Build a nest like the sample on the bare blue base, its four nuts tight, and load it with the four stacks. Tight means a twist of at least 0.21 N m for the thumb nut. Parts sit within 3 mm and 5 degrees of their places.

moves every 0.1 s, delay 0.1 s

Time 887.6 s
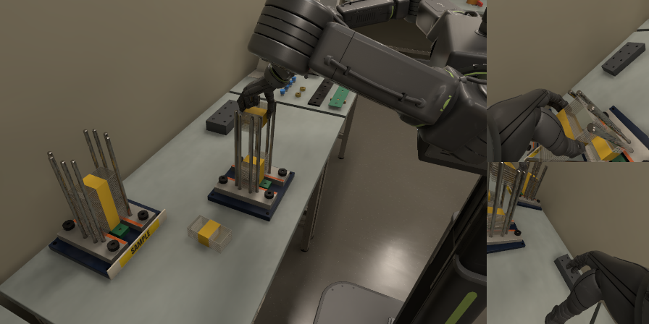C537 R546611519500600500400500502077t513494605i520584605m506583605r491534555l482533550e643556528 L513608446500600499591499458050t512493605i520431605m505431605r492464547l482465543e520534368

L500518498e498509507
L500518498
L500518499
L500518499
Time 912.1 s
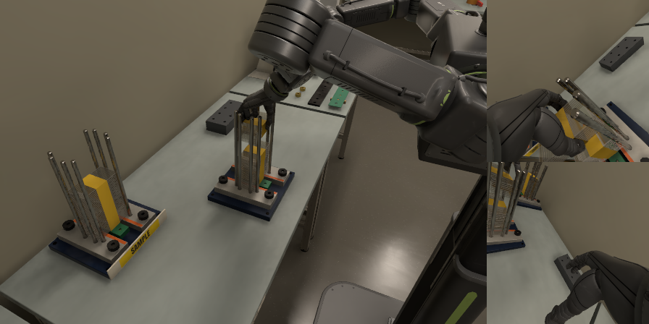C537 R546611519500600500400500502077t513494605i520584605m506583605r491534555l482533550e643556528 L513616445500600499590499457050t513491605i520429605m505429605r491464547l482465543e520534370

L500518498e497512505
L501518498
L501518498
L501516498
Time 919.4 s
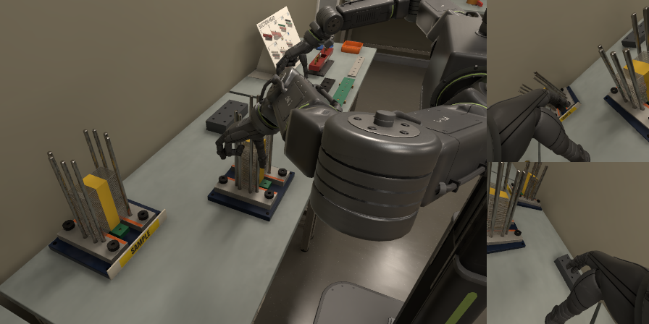C537 R546611519500600500400500502077t513494605i520584605m506583605r491534555l482533550e643556528 L504607391500600499591500458076t512505604i520416606m505417605r491466555l482467550e532546308

L499531467e521530473
L499531465e524529474
L498531465500499500500e526525475
L498530464
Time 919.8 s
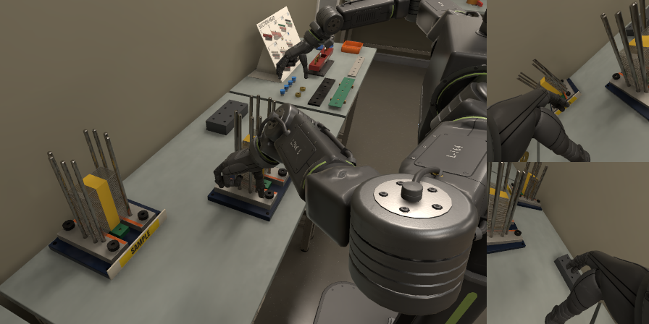C537 R546611519500600500400500502077t513494605i520584605m506583605r491534555l482533550e643556528 L503617379500600500591499459076t512505604i520416606m505417605r491466555l482467550e540556298

L498530465500499500500
L498530466
L499531467
L499531468500499500500
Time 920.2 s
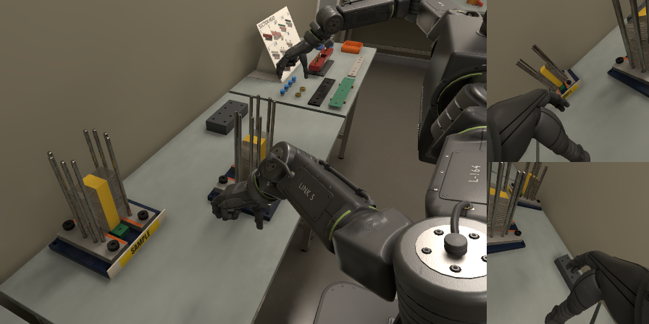C537 R546611519500600500400500502077t513494605i520584605m506583605r491534555l482533550e643556528 L502628368500600500592499460076t512505604i520416606m505417605r491466555l482467550e549563291

L499529469
L500524474
L500517480
L501510488
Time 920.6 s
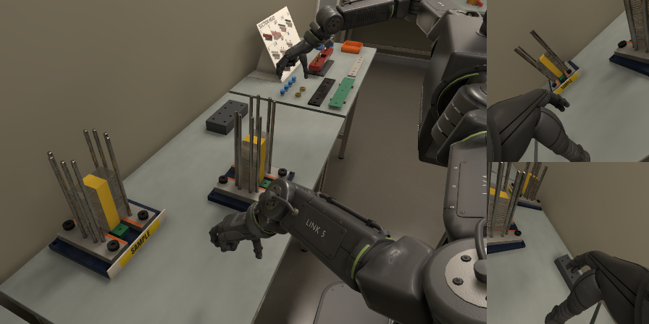C537 R546611518500600500400500502077t513494605i520584605m506583605r491534555l482533550e643556528 L502638358501600500592499461076t512505604i520416606m505417605r491466555l482467550e556565287

L501504495
hold
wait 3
L501499501
hold
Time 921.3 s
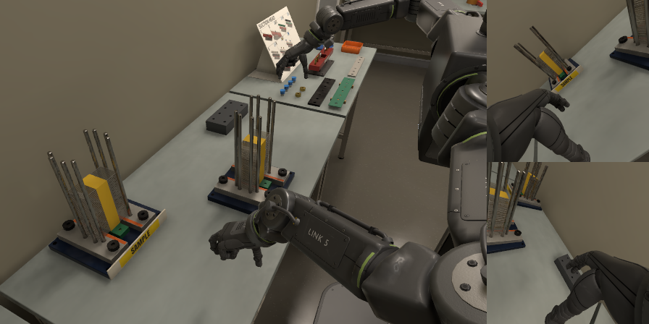C537 R546611519500600500400500502077t513494605i520584605m506583605r491534555l482533550e643556528 L502640356500600500592499461076t512505604i520416606m505417605r491466555l482467550e558566286

hold
hold
hold
hold
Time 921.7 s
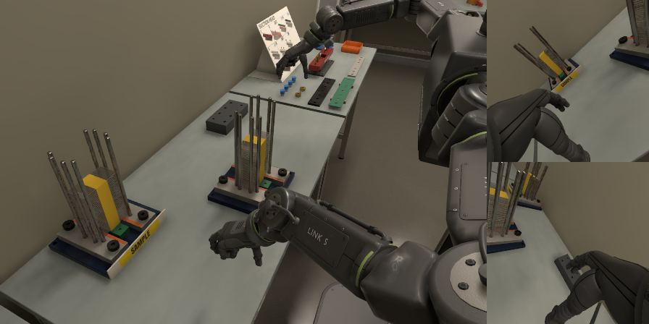C537 R546611519500600500400500502077t513494605i520584605m506583605r491534555l482533550e643556528 L502639356500600500592499461076t512505604i520416606m505417605r491466555l482467550e557566286

hold
hold
hold
hold
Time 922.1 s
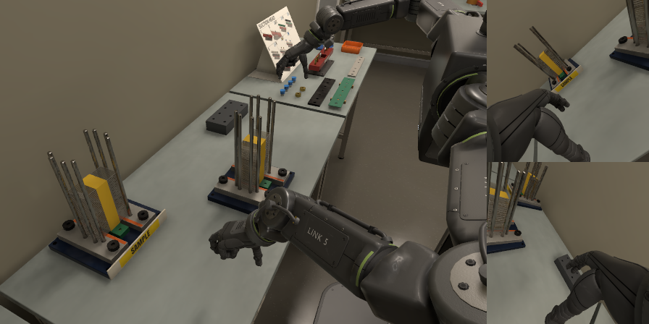C537 R546611519500600500400500502077t513494605i520584605m506583605r491534555l482533550e643556528 L502639356500600500592499461076t512505604i520416606m505417605r491466555l482467550e557566286

done
